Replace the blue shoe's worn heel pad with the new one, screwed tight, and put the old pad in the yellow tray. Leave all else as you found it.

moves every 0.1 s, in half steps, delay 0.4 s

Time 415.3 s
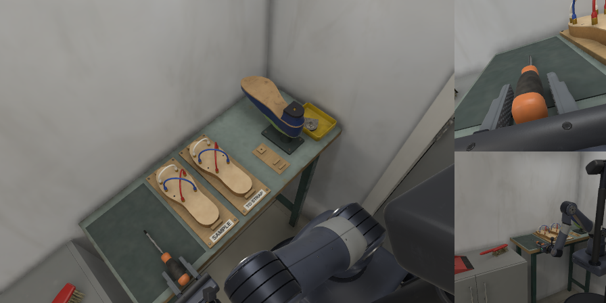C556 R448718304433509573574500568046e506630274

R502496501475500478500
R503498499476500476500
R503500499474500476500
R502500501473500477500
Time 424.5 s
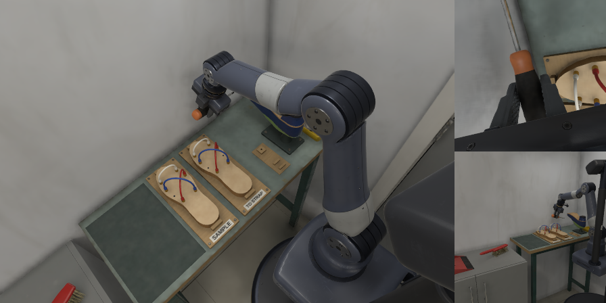C556 R472690415471593523565537433029e540605341

R531546527511506488500
R533544528514510485500
R534544531515512483500
R531538532514510485500
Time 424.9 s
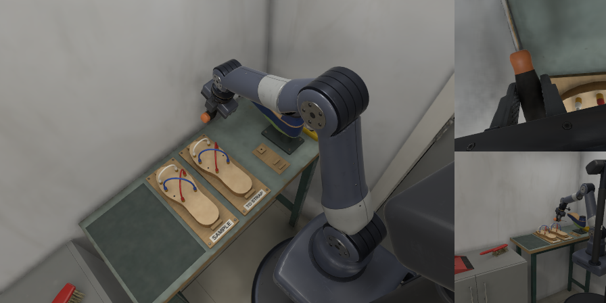C556 R478701420474593528564538433029e539607345

R527528527513508489500
R520518522509506491500
R512508511505504494500
hold
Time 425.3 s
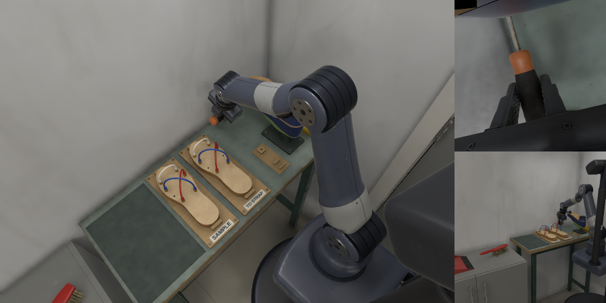C556 R484711427487592538564537432029e536610349

hold
hold
hold
hold
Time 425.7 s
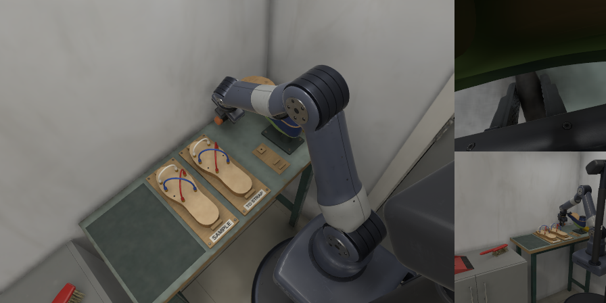C556 R487713430493590543563537432029e534611351

R501496498
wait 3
R503500499
R503502499
R503504499
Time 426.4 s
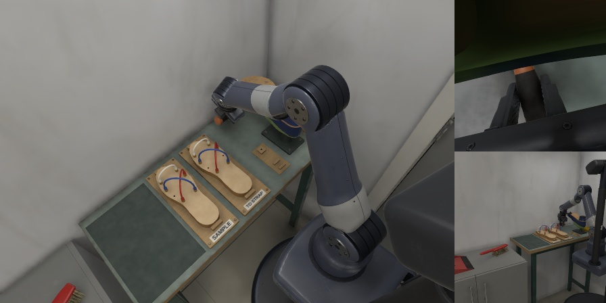C556 R487713430493590543563537432029e534611351

R503506499
R503506499
R502506501
R504508502
R504508502499502502500
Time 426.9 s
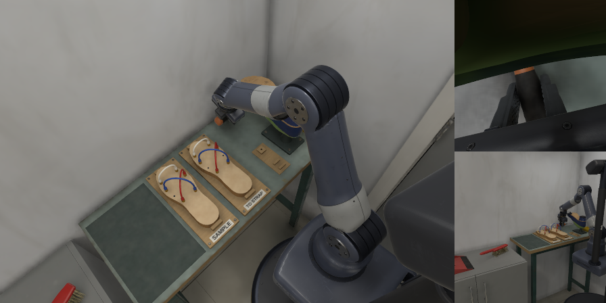C556 R487714430493590543563537432029e534611351

R503506499
R503506499
R504506500
R504506502
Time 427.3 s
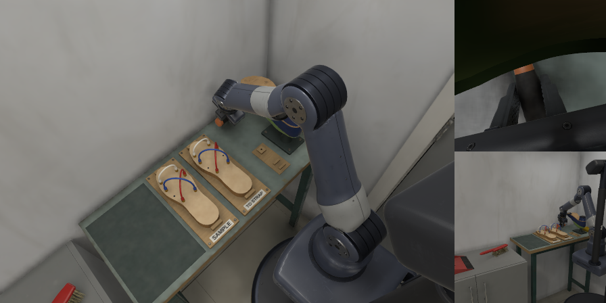C556 R487716430493590543563537432029e533612352

R502506501
R503504499
R503502499
hold
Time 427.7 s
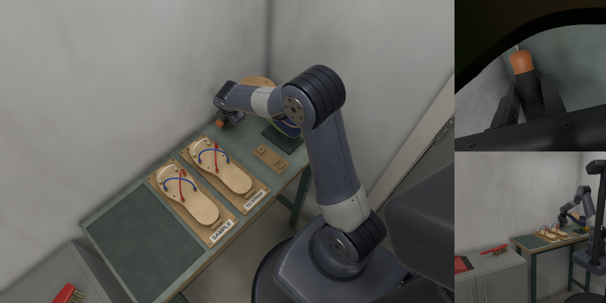C556 R488718431492590542562538432029e533613353

hold
hold
R501500498500500500514
hold
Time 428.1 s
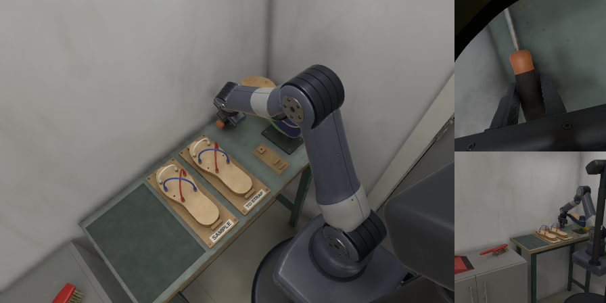C556 R488719431492590542562537432029e533613353

hold
R503498499
hold
hold
hold
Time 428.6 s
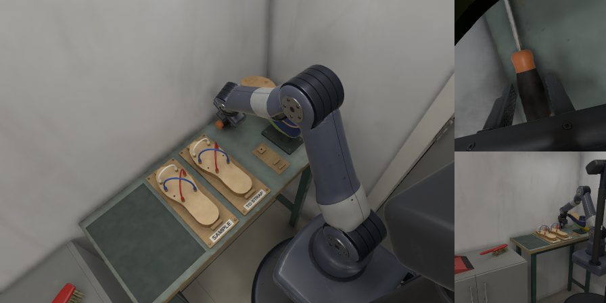C556 R488719431492590542562537432043e533613353

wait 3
R502492496
R502486492
R502478487
R503472486
R505470487
R504472488
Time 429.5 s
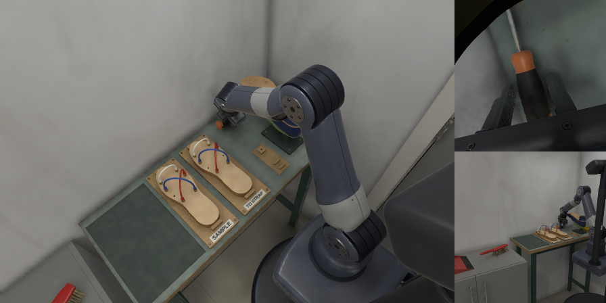C556 R488718430492590542563537431043e533612352

R503472486
R503470486
R503468486
R502470487
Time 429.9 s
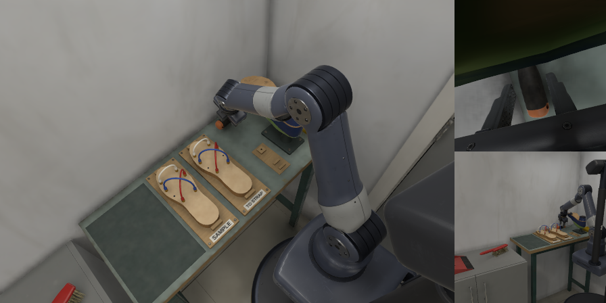C556 R489712427492590543562538431043e536610348

R503476490
R502482492
R502490496
hold
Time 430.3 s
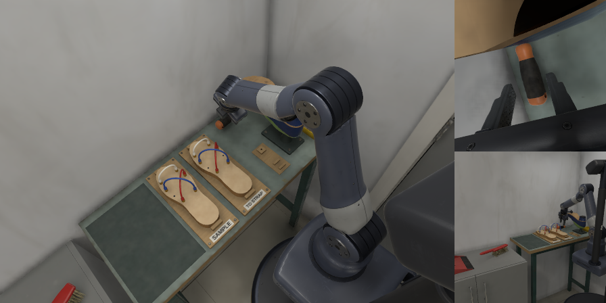C556 R489706424492590543562538432043e539607344

hold
hold
R502488492498498499500
R504472484496496498500
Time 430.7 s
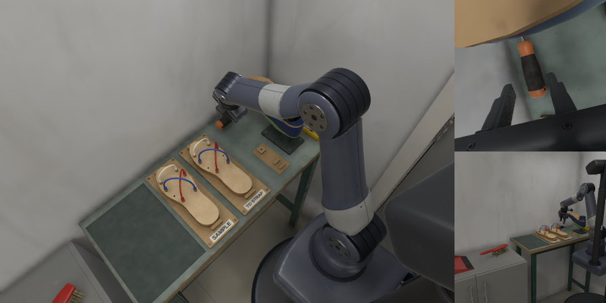C556 R489703423492590542563537432043e540606342

R508454475495494497500
R512444468493492496500
R510438467493492496500
R508438471494492495540
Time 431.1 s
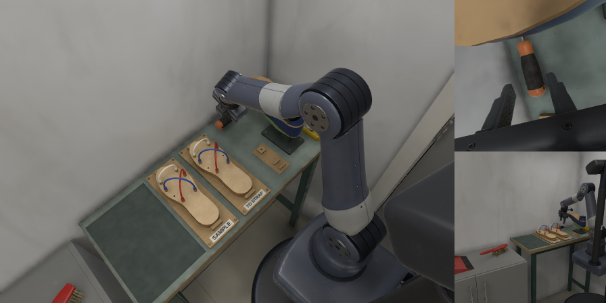C556 R489700422493591541564536432043e541605341

R510440471492490494540
R515444472491488495540
R524450472489486495540
R532456469488480494540
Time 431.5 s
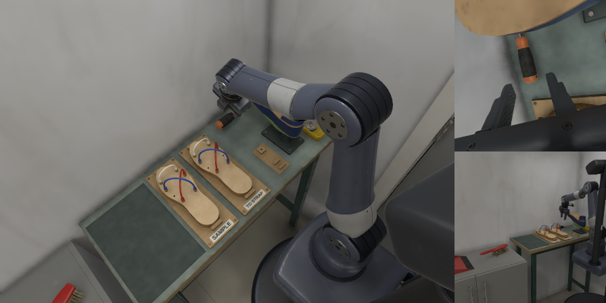C556 R491687415493593536569531434044e546602334

R538466470488476494538
R545472469486472493500
R549474467486470493500
R548474468487472491500
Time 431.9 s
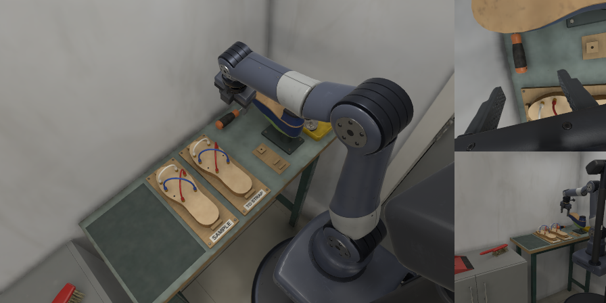C556 R496676408493596528578523441080e552600328

R550472469487472491500
R552472468486470493500
R552472468486470493500
R553472471487470491500
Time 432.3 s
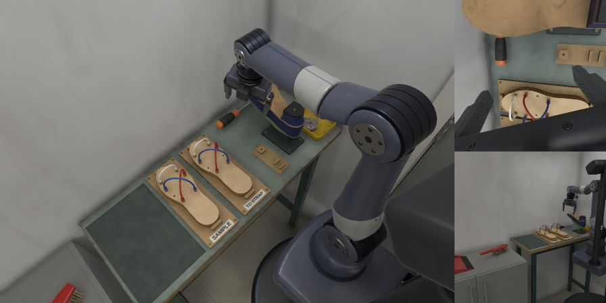C556 R506670401494598517590513458109e557599323

R554476474488470492500
R558482474489470495500
R563486478493468496500
R564488485496468495500
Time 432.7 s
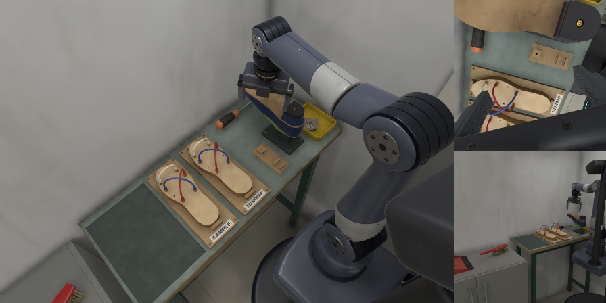C556 R517664395497600506598504479109e561598318

R566490489499466497500
R565492491498466499500
R568492490500466500500
R565496491501466498500
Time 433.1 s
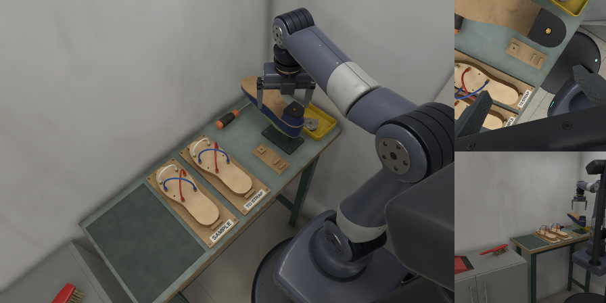C556 R531660390500600501600500503109e564598312

R565496491501466498500
R565496491499468497500
R565496488499468497500
R566496489500466500500
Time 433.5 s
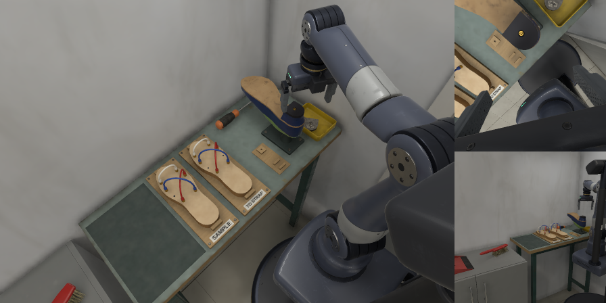C556 R545659388499600501596500529109e565598306

R567496487500466500500
R563496487501468498500
R553496489501472498500
R537496494499480497500
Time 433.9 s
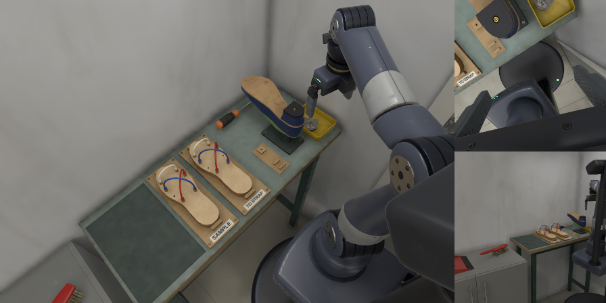C556 R560658386499600500585500552109e564599302

R519498498
R506500501500498500500
R500500500
hold
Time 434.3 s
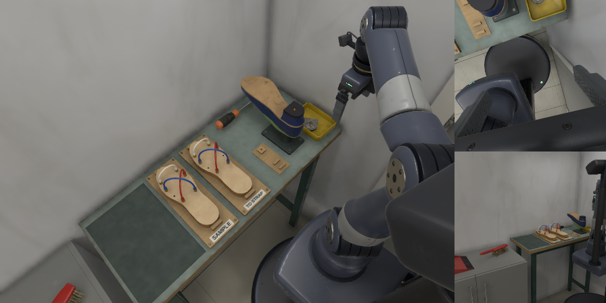C556 R571657384500600501573500568109e562599300

hold
hold
R499500502
hold
R499502502
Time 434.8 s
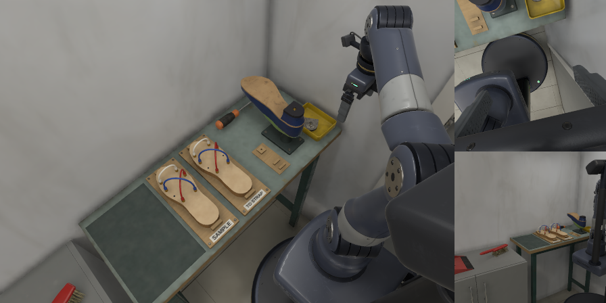C556 R572657384500600501572500569109e562599300

hold
R500500500
hold
hold
hold
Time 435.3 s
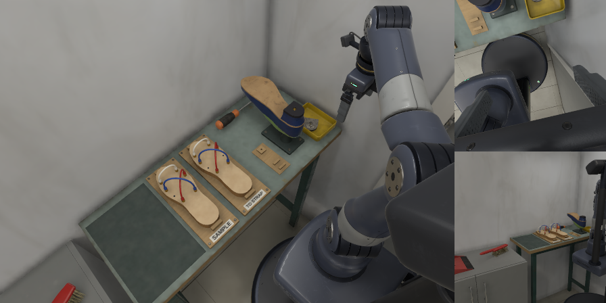C556 R572658384500600501572500569109e562599300

hold
hold
hold
hold
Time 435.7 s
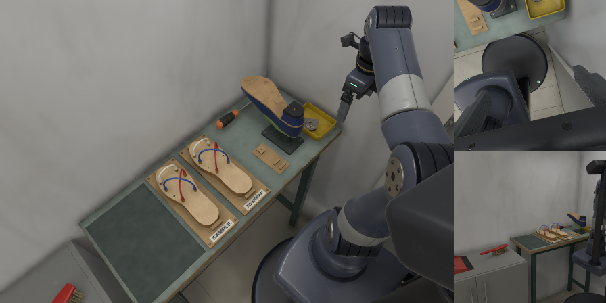C556 R572658384500600501572500569109e562599300

hold
hold
hold
hold
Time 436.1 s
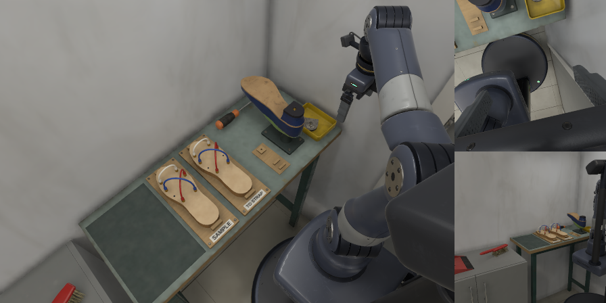C556 R572658384500600501572500569109e562599300

done
